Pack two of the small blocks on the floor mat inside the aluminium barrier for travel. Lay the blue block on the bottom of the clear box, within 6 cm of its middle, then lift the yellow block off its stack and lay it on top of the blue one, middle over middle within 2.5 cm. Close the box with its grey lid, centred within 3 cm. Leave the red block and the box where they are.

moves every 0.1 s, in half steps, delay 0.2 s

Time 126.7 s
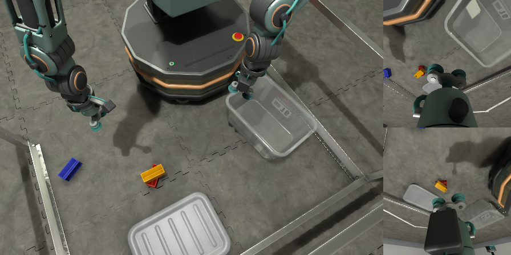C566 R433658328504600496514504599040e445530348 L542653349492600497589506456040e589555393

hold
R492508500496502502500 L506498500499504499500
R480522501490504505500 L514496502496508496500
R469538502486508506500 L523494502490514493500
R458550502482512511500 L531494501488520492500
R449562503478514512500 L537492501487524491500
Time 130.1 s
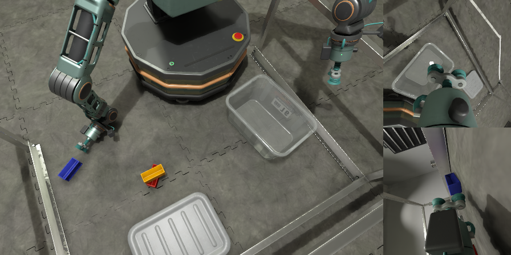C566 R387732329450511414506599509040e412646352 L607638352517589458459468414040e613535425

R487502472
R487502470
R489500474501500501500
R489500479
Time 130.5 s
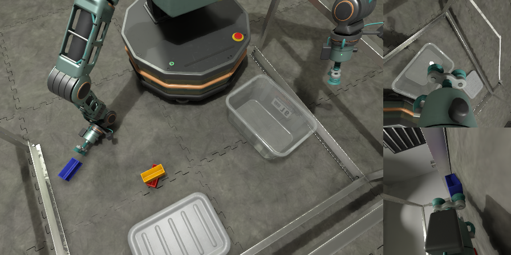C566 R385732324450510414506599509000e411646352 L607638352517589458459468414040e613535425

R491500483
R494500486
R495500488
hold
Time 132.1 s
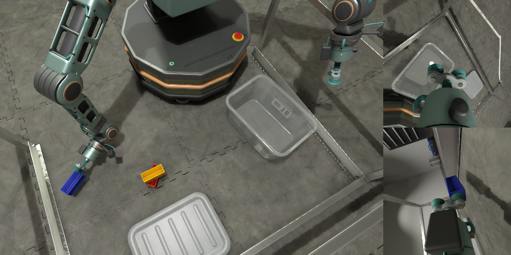C566 R398721301451512414507599510000e413633342 L607638352517589458459468414040e613535425

R602474476494494497500
R604476478494496497500
R605476479496496496500
R601474481496496496500
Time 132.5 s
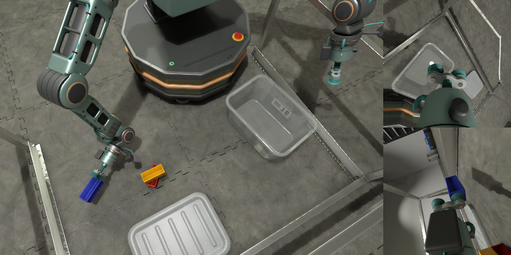C566 R420716295454515412511599511000e420629336 L607638352517589458459468414040e613535425

R601474481496494496500
R604472480496494496500
R604470483496494496500
R601468486496494496500
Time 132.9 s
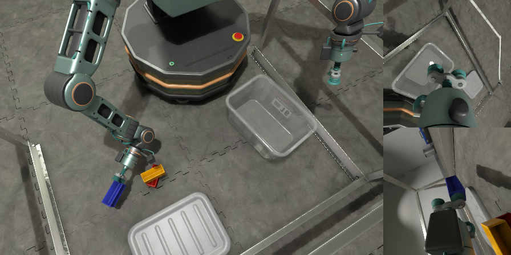C566 R442710291459518411516598512000e426627333 L607638352517589458459468414040e613535425

R601468489496494496500
R602466492496494499500
R600462493496492499500
R600460496497492497500
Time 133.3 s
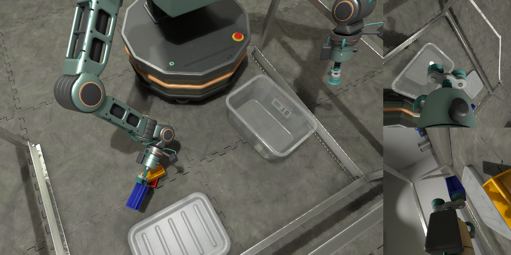C566 R464703289464520409519597514000e434626330 L607638352517589458459468414040e613535425

R600460499497492497500
R599456500497492497500
R596454503499490499500
R598454508499490499500
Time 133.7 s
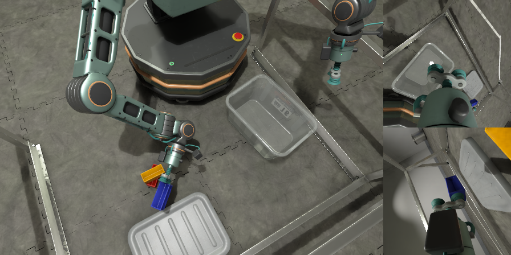C566 R486694288470523407522596517000e441625328 L607638352517589458459468414040e613535425

R597454509499490499500
R597454512499488499500
R597452515497486500500
R596454519499486501500
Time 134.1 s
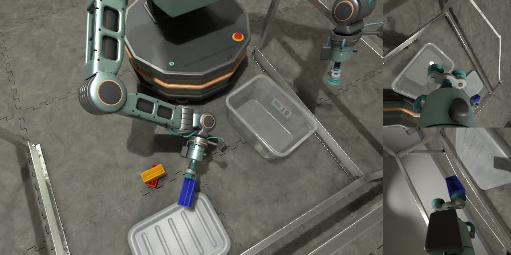C566 R506684290479527406522595522000e449624328 L607638352517589458459468414040e613535425

R596456522500484500500
R596458528500482500500
R595456532499482501500
R593458538500480503500
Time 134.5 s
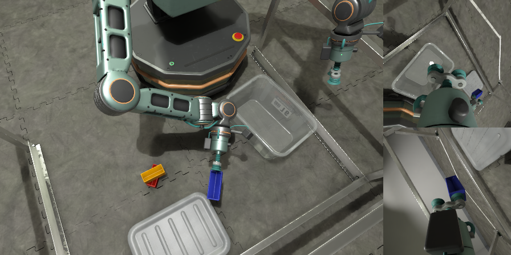C566 R527675295490530405520594528000e458624328 L607638352517589458459468414040e613535425

R591464542500478506500
R592470548500474506500
R592478553502472507500
R588488561503470508500
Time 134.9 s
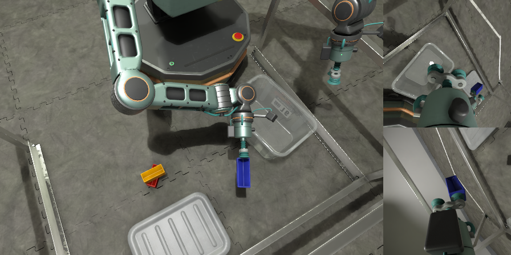C566 R547667304505534406512593535000e468625329 L607638352517589458459468414040e613535425

R584498565503468508500
R576508571505466510500
R567518572505464510500
R559530575505464510500
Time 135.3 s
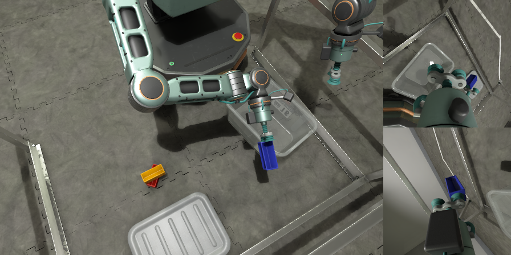C566 R565666317524542412496591542000e476630334 L607638352517589458459468414040e613535425

R552536574506466511500
R545542576508466510500
R537550576508466510500e512524519
R532558578508466510500e512520519
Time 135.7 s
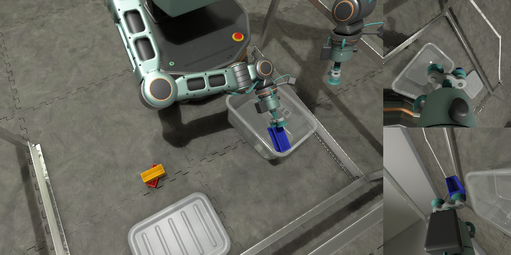C566 R576674333540552424477586546000e480638340 L607638352517589458459468414040e613535425

R529566572508468510500e515516519
R524578560505474507500e519508515
R516588542502482504500e523500510
R510586522500490500500e523494507
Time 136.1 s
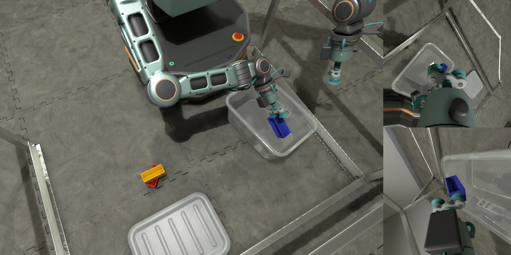C566 R583691349551562440458579545000e482644346 L607638352517589458459468414040e613535425

R505576507e520494507
R501560501e517496508
R499544499e512496505
R500522500e507494501
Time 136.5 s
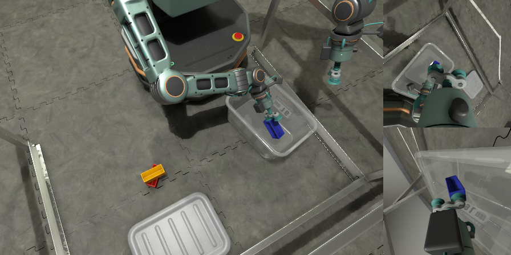C566 R583706351552563443456578545000e486646349 L607638352517589458459468414040e613535425

Re507492498
R501500501494500495500
R500500500495500493500
R500498500495500493500
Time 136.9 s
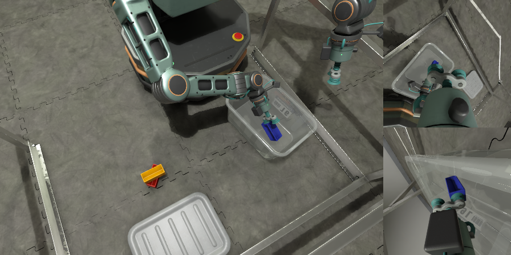C566 R583709351553563443456578545000e487646349 L607638352517589458459468414040e613535425

R500498500
hold
R501502501
R500518503495500493500
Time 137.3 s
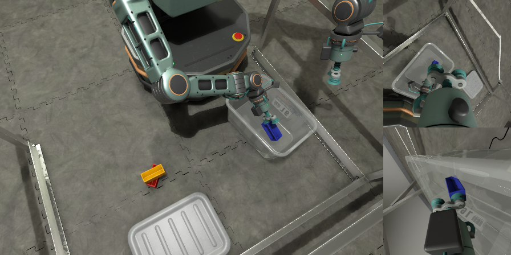C566 R583709351553562443457579545000e487646349 L607638352517589458459468414040e613535425

R499534507495502493500
R497540506
R499536507496504496500
R499526504
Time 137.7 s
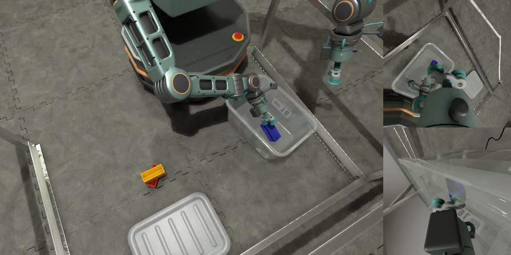C566 R583715352554561442459579545000e489647351 L607638352517589458459468414040e613535425

R500518503
R501514501
R501512501
hold
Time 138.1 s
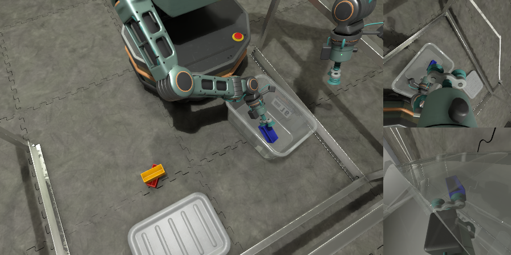C566 R583719353553561441459579545000e491649354 L607638352517589458459468414040e613535425

R499502501500500500530
hold
hold
R501498499
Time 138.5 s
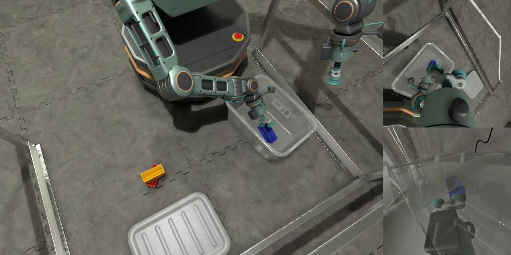C566 R583720353552563442458578547000e490649354 L607638352517589458459468414040e613535425

hold
hold
hold
hold
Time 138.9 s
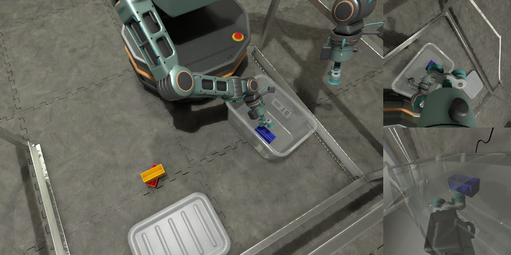C566 R583720353553561441459579546040e491649354 L607638352517589458459468414040e613535425

R497480503 L497510500501508499500
R493456507 L494520500503516497500
R490436508 L491528498506522497500
R489420509 L489534498507528495500
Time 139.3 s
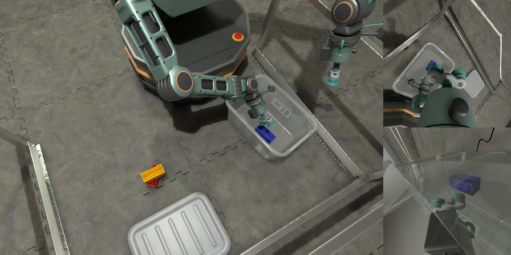C566 R582716354553561441459579545040e490647352 L607640352516590458454469417040e614536424

R486408512 L487542499507532495500e510526482
R479400508500498500500 L487546499507536495500e510530480
R459408495500492500500 L486548498508536494500e506530476
R437426481500486500500 L486546498508536494500e500528473
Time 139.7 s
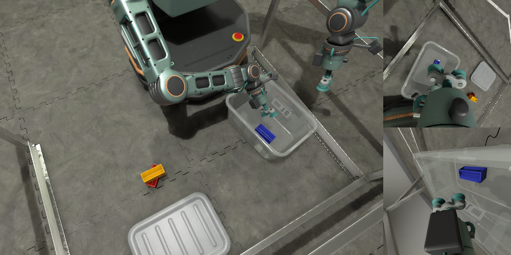C566 R579697356554561442459579545040e483644345 L604649352509591461435475428040e615541420

R419454465500482500500 L486546498508538494500e497524473
R408476455499478499500 L486546498508538494500e496528472
R401490451499476499500 L484548499508536494500
R400496450500474500500 L486550498508536494500
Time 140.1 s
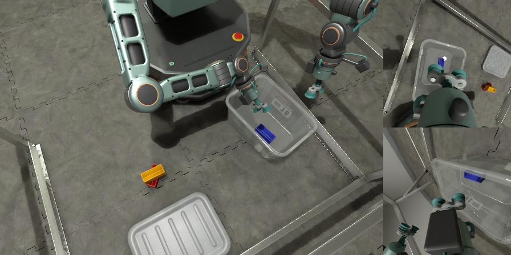C566 R563686350561561449454579540040e463637335 L601659352503594465417483447040e614547414

R402498450500474500500e377438475 L486548498508536494500
R401498449500474497500 L486548498507536495500
R400500450500476497500 L486550501508538494500
R401500451500476500500 L487552499508538494500
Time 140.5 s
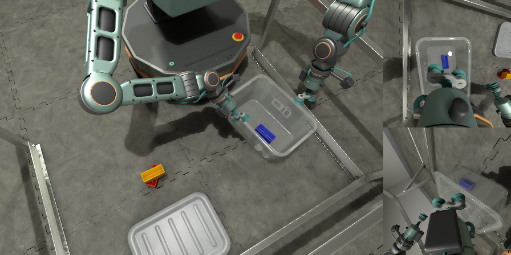C566 R542685339570560461448580530040e438623328 L598669351498596470405489470040e612553407

R403500453500474500500e388454523 L486550498508536494500
R401500451499474499500e391456531 L484550499508536494500
R400500450499474499500e406458536 L487552499508536494500
R401500449500474500500e417462538 L486554498507536495500
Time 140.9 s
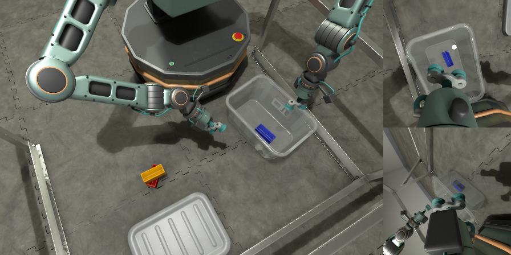C566 R521685329576559474444581520040e414613333 L595680351496597478400495497040e608561400

R402502450500476500500e433466536 L486554498505536494500
R403502453501476499500e442468534 L486554498507538493500
R403502453501474499500e453474531 L486554498508538494500
R401504451500474500500e462480527 L484556499508536494500
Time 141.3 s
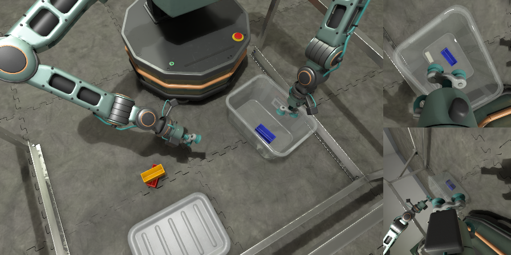C566 R499685319580559488442581509040e398605341 L592692350495599484403499525040e603570393

R403506453500476500500 L486556498508536494500
R404506451500476500500 L486556498508536494500
R404508451500474500500 L487556499508536494500
R405510453500474500500 L487552499507536493500
